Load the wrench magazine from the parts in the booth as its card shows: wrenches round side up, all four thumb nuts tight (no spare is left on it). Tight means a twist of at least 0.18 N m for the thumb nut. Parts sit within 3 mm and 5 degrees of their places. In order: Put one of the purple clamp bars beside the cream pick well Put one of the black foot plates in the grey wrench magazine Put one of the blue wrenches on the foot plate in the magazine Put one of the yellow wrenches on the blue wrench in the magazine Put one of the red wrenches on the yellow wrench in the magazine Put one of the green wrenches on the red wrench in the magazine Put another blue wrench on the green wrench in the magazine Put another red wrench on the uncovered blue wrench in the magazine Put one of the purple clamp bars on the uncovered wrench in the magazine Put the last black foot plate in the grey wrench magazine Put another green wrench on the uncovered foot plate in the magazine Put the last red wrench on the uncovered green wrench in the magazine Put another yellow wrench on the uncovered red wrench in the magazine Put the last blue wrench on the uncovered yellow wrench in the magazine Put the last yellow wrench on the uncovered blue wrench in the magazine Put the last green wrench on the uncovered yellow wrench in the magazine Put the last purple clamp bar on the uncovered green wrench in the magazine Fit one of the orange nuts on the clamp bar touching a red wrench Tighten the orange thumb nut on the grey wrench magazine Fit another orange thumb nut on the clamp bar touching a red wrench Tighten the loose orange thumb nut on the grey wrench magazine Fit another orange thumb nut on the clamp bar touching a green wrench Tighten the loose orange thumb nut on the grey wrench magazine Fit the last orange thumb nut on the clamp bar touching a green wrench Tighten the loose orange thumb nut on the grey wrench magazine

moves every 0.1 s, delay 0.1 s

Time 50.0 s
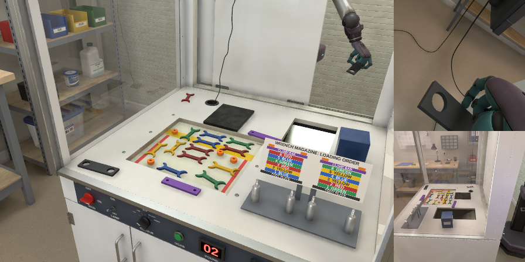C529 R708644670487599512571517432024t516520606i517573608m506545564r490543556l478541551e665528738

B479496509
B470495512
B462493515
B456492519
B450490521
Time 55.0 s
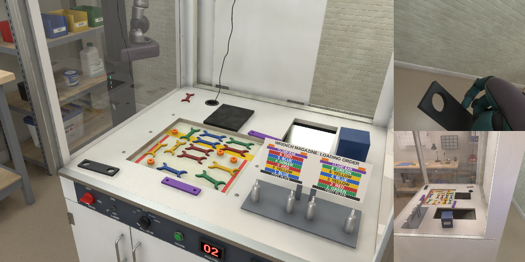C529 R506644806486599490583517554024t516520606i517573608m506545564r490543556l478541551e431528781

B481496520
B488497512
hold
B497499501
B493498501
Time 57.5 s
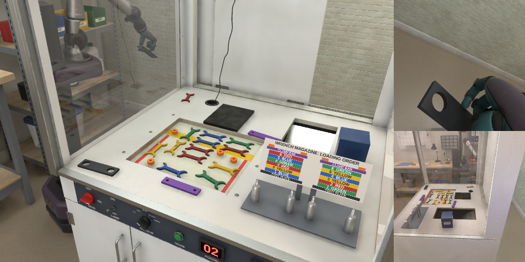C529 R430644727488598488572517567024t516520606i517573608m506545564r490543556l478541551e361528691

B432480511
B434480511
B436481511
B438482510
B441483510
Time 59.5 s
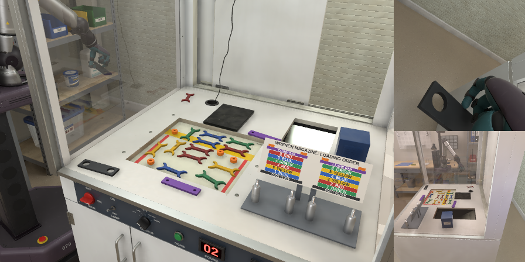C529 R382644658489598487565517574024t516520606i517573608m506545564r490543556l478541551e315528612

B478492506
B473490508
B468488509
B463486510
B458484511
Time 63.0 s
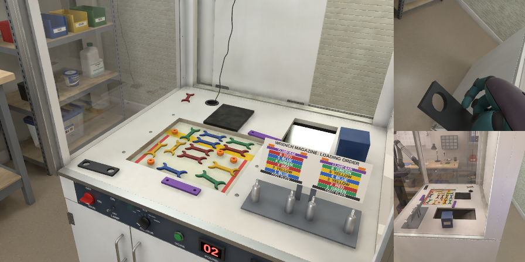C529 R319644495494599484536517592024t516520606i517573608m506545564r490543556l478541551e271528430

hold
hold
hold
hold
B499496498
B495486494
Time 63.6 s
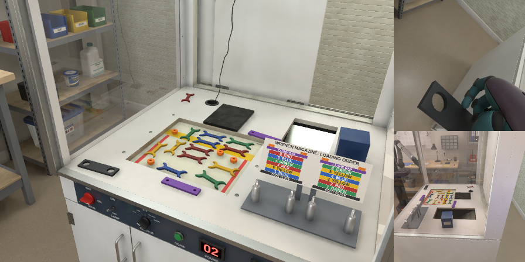C529 R319644495494599484536517592024t516520606i517573608m506545564r490543556l478541551e271528429

B489472489
B484460484
B481451480
B480446477
B479444477
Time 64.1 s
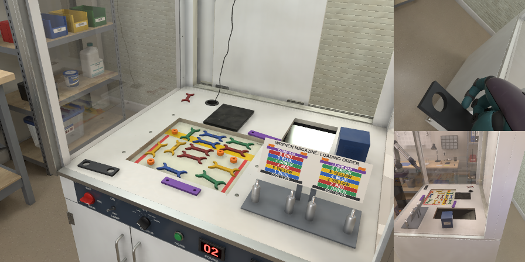C529 R339644477493599484541517589024t516520606i517573608m506545564r490543556l478541551e290528412

B480447478
B482453481
B486463484
B490475489
B496489495
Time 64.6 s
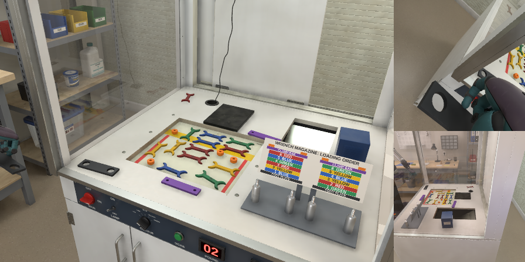C529 R363644454492599485547517586024t516520606i517573608m506545564r490543556l478541551e307528395

B501496499
B505494501
B508487501
B511479501
B514472500
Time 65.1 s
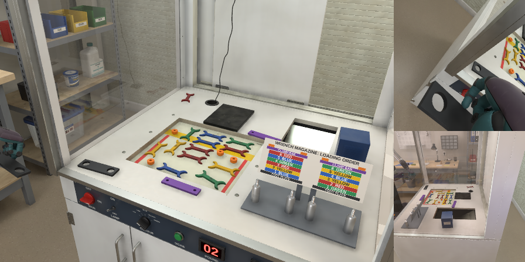C529 R367644452492599485548517586024t516520606i517573608m506545564r490543556l478541551e312528392

B518467501
B521463501
B523458501
B525453501
B528449502
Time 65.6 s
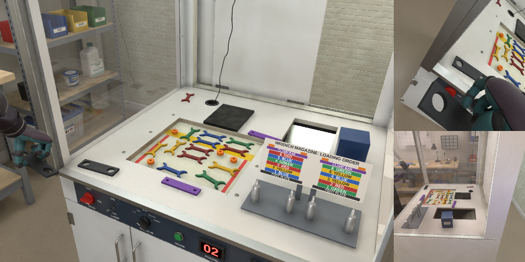C529 R389644452492599485548517586024t516520606i517573608m506545564r490543556l478541551e334528392

B530446502
B532443501
B533440501
B534438502
B534438502
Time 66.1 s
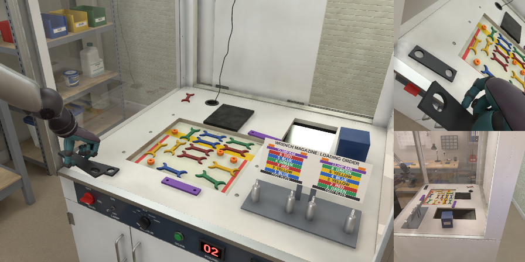C529 R423644452492599485547517586024t516520606i517573608m506545564r490543556l478541551e368528392

B535437502
B535437502
B534438502
B533440501
B532443501
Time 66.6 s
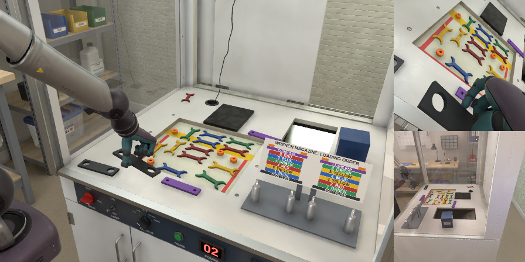C529 R465644453492598485547517587024t516520606i517573608m506545564r490543556l478541551e414528393

B531445502
B529448502
B526452501
B524457501
B521461501
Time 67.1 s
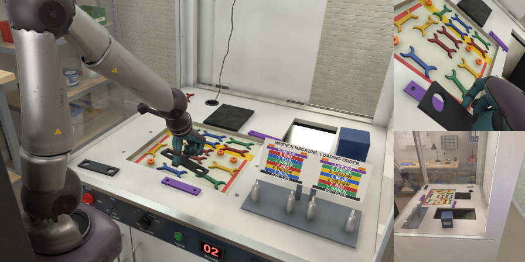C529 R495644453492598485546517587024t516520606i517573608m506545564r490543556l478541551e441528393

B518466501
B515472501
B512478501
B509484500
B506491500
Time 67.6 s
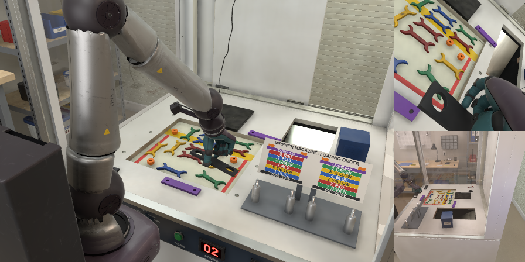C529 R515644454492598485546517587024t516520606i517573608m506545564r490543556l478541551e460528393

hold
hold
hold
hold
hold
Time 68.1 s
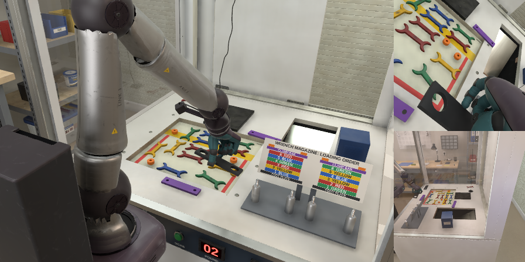C529 R517644454492599485546517587024t516520606i517573608m506545564r490543556l478541551e463528394

R511497496501500497500
R522493492503500494500
R536489487505501491500
R545486484506501489500
R553484482506501486500
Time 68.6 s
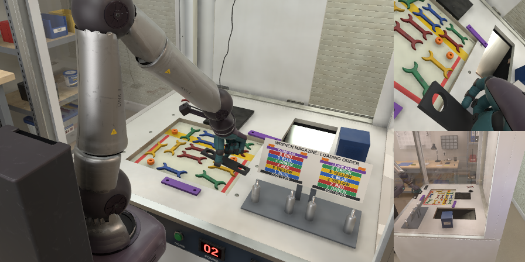C529 R523642452498599487547512588024t516520606i517573608m506545564r490543556l478541551e463528393

R557483482507501485500
R557483482507501485500
R553485483506501486500
R544487486505500488500t501504499i500494498
R533490489504500491500t501505499m500500499
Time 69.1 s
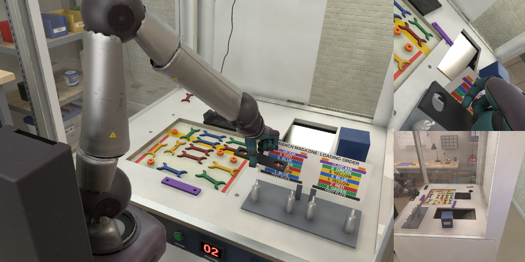C529 R548635445518598497549494587024t516520606i517573608m506545564r490543556l478541551e468529391

R520493493t501504499
R509497497501500497500i501496498
Rt500503499
Rm500500501
R499499499i500496499
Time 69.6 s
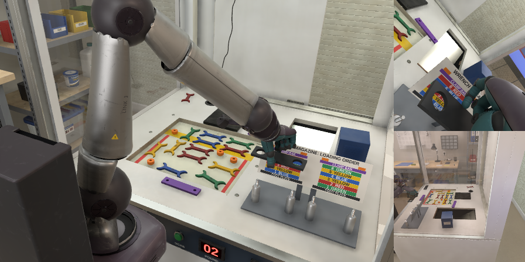C529 R557633443526597500548487587024t517520607i517573607m506545563r490543556l478541551e472529390

hold
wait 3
R499499500
hold
hold
hold
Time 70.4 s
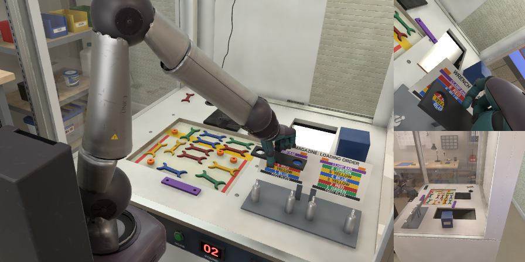C529 R557633443526596500548487587024t517520607i517573607m506545564r490543556l478541551e471529390

R499500499
R499505499e500505500
R500512499e500513500
R500522499e501521501
R500528500e503526501
R499531500e504527500
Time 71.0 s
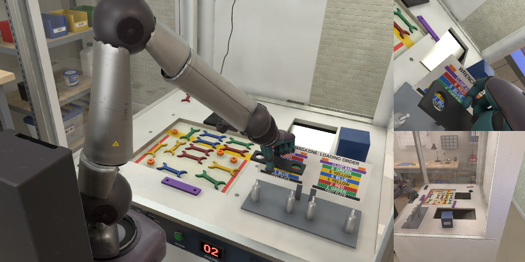C529 R557638443526596500548487587024t517520607i517573607m506545564r490543556l478541551e471533390

R499529499e502527500
R500527499e501526500
R500523499e498526500
R500517499e495523500
R499509499e495515499
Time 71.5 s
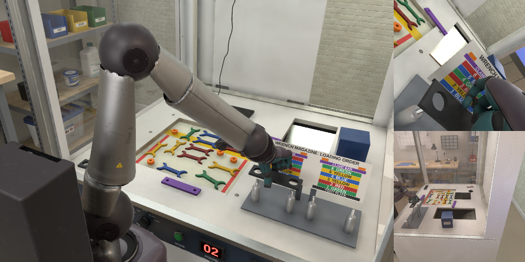C529 R557650443526597500548487587024t517520607i517573607m506545564r490543556l478541551e472544390

hold
hold
hold
R501507500496500502500t499503499
R501514500492499502500
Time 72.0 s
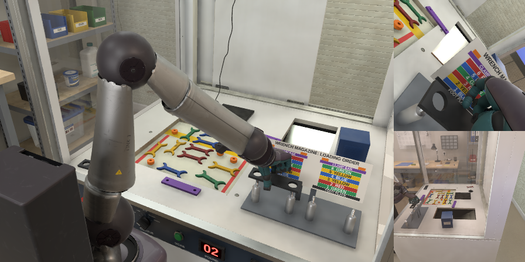C529 R557652443526597500548487587024t517520607i517573607m506545564r490543556l478541551e471548390

R501518501492499502500
R501517500
R500515499
R499512499
R499510499
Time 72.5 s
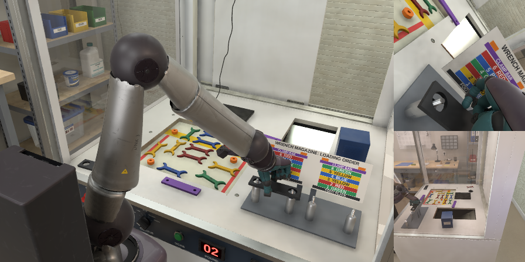C529 R557659443524597492547495588024t516520607i517573607m506545564r490543556l478541551e476549393

R499507499
R499506499
R499505499
R499505500
R500504500
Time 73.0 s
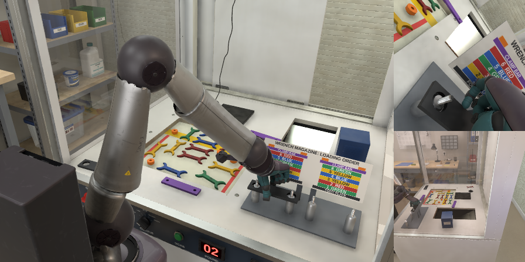C529 R557662443524597492548495588024t516520607i517573607m506545564r490543556l478541551e479550392

R500503500
hold
hold
hold
R500504500503500499500e508502493
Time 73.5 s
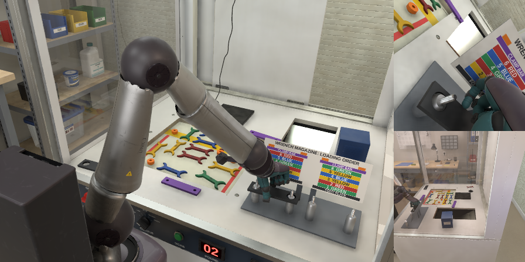C529 R557663443524597492547495588024t516520607i517573607m506545564r490543556l478541551e480551392

R500509499505500498500e515504487
R499515498505500497500t499504498i501495499
R499517498504500498500i501496499
R499517499
R500516499t500503499
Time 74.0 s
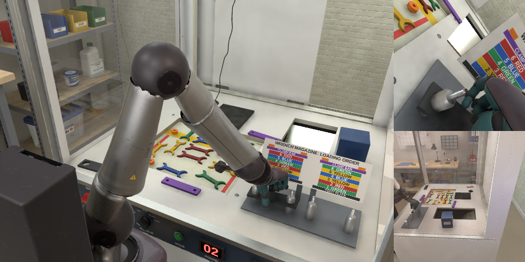C529 R557668443526596498547489587024t515521606i517573608m506545564r490543556l478541551e485552389

R500516501497500501500t500504499i501494499
R501514501494500502500t500505499i501493498m500500499
R500509500494500502500t500503499i501495498
R499506499496500502500
R499504499
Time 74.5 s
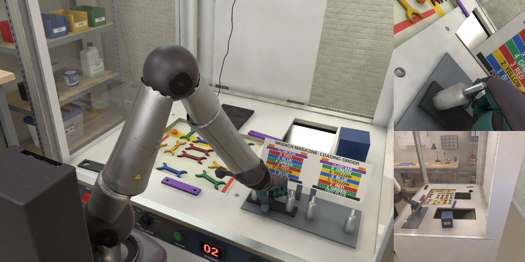C529 R557674443525597494547493588024t516520606i517573607m506545563r490543556l478541551e490554392

Rt500504498i501495499
Rt500505498i501494499
Rt500506498i501493499
Rt500507498i501492499
Rt500508498i501491499
Rt500504499i500495499
R500501499t501500500i500500499e498500507
Rt499498500i500502500
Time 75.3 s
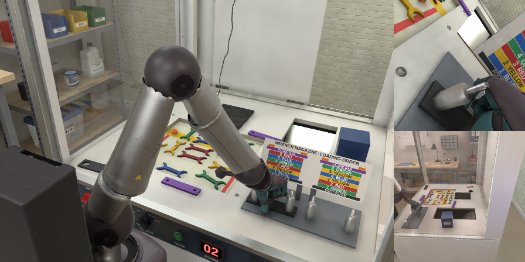C529 R557674443524597493548494588024t515521606i517573607m506545563r490543556l478541551e490554392

Rt499496500i500504500
R499497497t499495501i500504502
R498489495
R497480493i500501501e483492489
R497471493t501499501m500499505r500500503l500499503e473489493
